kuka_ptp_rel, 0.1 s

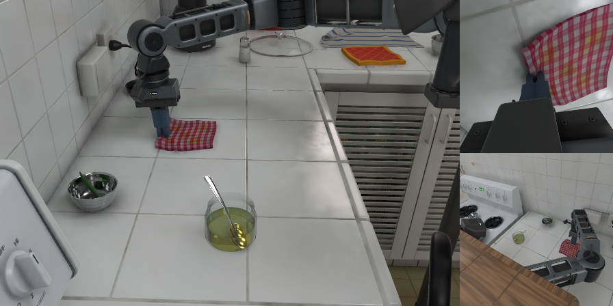R joints 46 82 -94 78 86 -89 125, 911 -103 925, -9 1 -100, -99 5 9, 4. Torso joints 365. Camera 730 860 1432, 2 -86 -51, -100 -3 1

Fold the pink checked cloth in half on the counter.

PTP_REL {A1 1.12, A2 0.35, A3 0.36, A4 2.19, A5 -0.32, A6 0.12, A7 1.01}
GRIP(0.2)
